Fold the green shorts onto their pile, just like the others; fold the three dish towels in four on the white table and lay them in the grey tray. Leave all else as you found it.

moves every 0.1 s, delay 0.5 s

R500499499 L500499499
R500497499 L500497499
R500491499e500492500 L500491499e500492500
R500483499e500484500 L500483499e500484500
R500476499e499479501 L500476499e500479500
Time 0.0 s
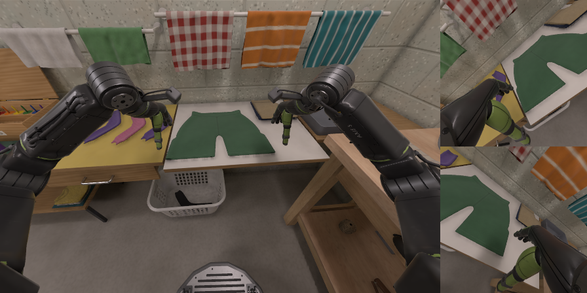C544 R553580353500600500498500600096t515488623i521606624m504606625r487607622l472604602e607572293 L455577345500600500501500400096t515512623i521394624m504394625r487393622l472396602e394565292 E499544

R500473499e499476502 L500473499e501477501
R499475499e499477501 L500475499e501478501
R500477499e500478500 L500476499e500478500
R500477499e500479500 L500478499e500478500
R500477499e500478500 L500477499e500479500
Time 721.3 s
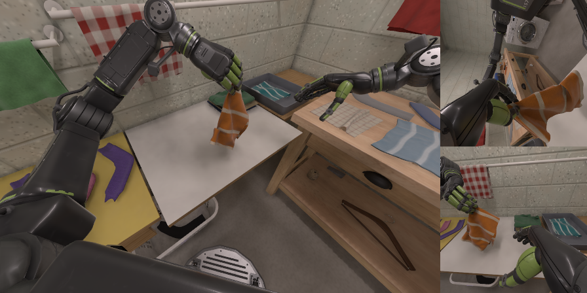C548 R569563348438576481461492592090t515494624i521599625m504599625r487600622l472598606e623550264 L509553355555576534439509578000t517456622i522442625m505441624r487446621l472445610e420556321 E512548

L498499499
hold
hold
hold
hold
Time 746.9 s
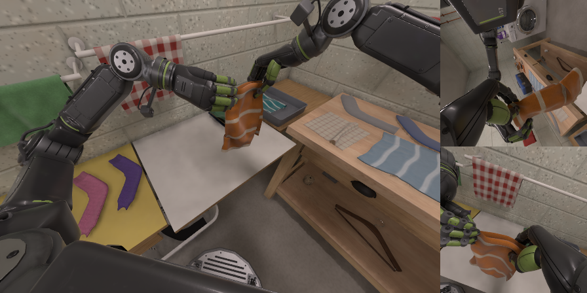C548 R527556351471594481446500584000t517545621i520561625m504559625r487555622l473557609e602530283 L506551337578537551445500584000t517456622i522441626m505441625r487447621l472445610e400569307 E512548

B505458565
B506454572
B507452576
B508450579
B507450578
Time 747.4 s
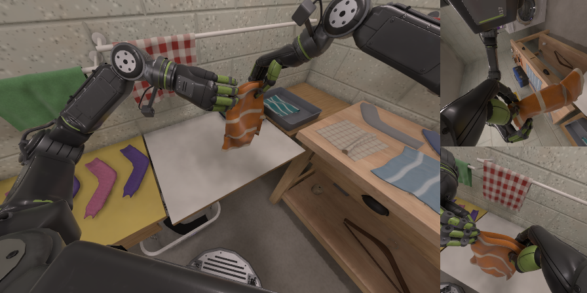C548 R528556351471594481446500584000t517545621i520561625m504559625r487555622l473557609e602530281 L507551337577537551445500584000t517456622i522441626m505441625r487447621l472445610e401569310 E512548

B507451577
B507453575
Rr500499500 B506456570
B505461562
B504466554
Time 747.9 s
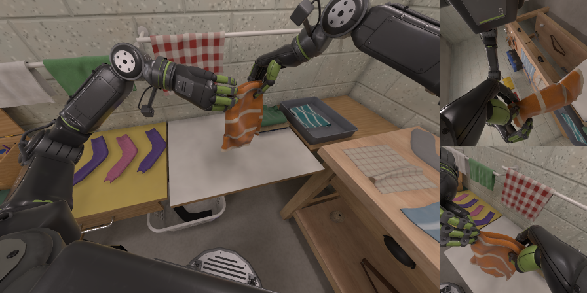C548 R527556351471594481446500584000t517545621i520561625m504558625r487555622l473557609e601530281 L506551337578537551445500584000t517456622i522442626m505441625r487447621l472445610e400569311 E512548

L498499499 B503472545
B502478535
B501485523
B501493512
hold
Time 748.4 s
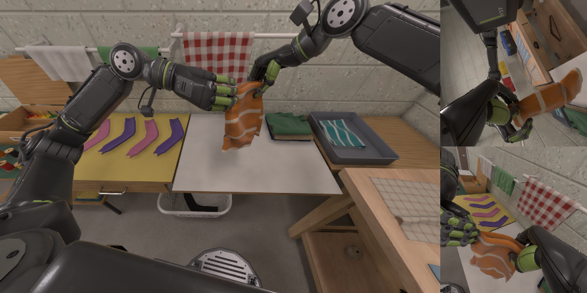C548 R527556351471594481446500584000t517545621i520561625m504558625r487554622l473557609e600530282 L506551337577537551445500584000t517456622i522442626m505441625r487447621l472445610e399570310 E512548

hold
hold
hold
hold
hold
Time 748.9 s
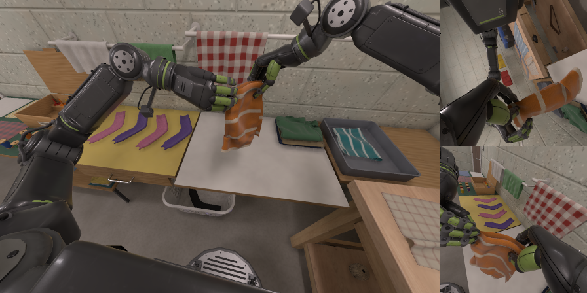C548 R527556351471594482446500584000t517545621i520561625m504558625r487554622l473557609e601530284 L506551337577537551445500584000t517456622i522442626m505441624r487447621l472445610e399569307 E512548

E496497
E479486
E459472
E450466
E461474
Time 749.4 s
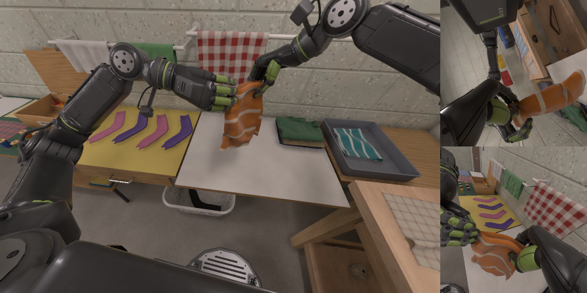C548 R527556351471594481446500584000t517545621i520561625m504558625r487554622l473557609e602530284 L506551337578537551445500584000t517456622i522442626m505441624r487447621l472445610e400569307 E512548

hold
hold
hold
hold
hold
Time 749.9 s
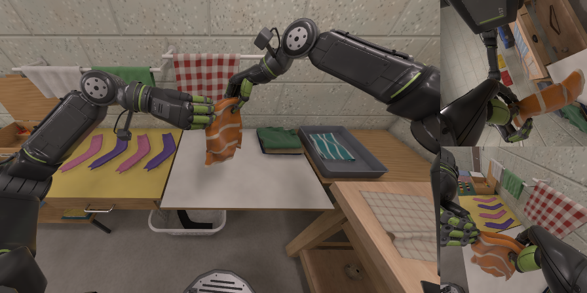C543 R511557352474594478435500576000t517545621i520561625m504558625r487554622l473557609e594532295 L492553336570537561435500576000t517456622i522442626m505441625r487447621l472445610e391571292 E504543

hold
hold
hold
hold
hold
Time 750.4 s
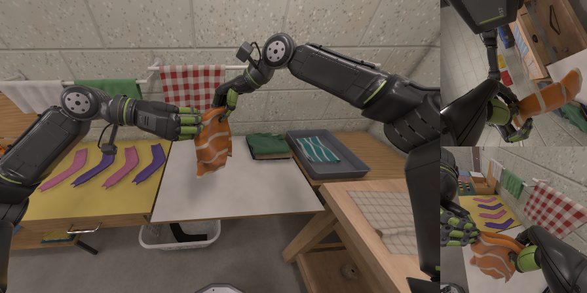C540 R502558352476594476430500571000t517545621i520561625m504558625r487554622l473557609e589533302 L484554334565537566429500570000t517456622i522442626m505441624r487447621l472445610e386572283 E500540

hold
hold
hold
hold
hold
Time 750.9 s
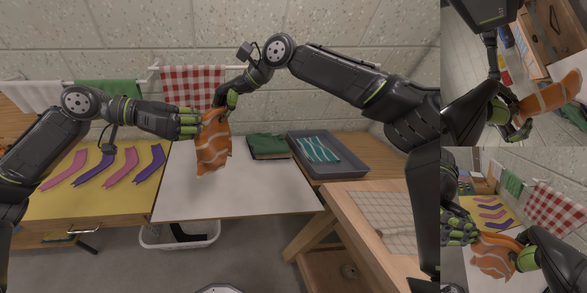C540 R502558352476594476430500571000t517545621i520561625m504558625r487554622l473557609e589533302 L484554334565537566429500570000t517456622i522442626m505441625r487447621l472445610e386572283 E500540

hold
hold
hold
hold
hold
hold
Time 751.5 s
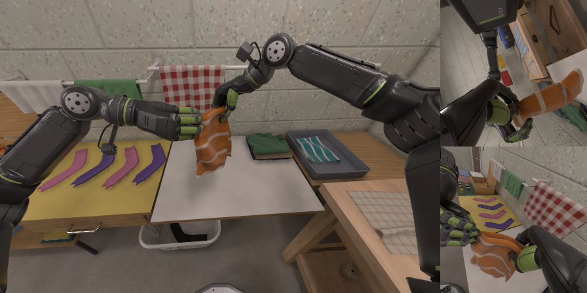C540 R502558352476594476430500571000t517545621i520561625m504558625r487554622l473557609e589533302 L484554334565537566429500570000t517456622i522442626m505441624r487447621l472445610e386572283 E500540

hold
Rt500510496i500490497m501494498r500501500
Rt499500500i500495499m500499499r500505500l499504500
Rt498489503i501501500m500504500r500508499l500508500
Rt498485503i501504500m500506500r500508499
Rt498485502m500506500r500507500l500506500
Rt499493501m500503500
Rt500498500
Rl500501500
Rt500493500i500507500m500507500r500508500l500508500
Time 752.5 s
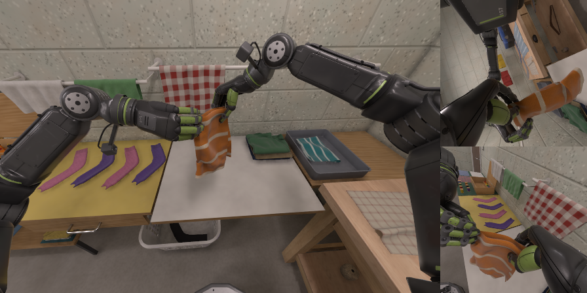C540 R502558352476594476430500571003t516542622i521560625m504559625r487558622l472560609e589533302 L484554334565537566429500570000t517456622i522442626m505441625r487447621l472445610e386572283 E500540

hold
Rt500494500m500506500
hold
hold
hold
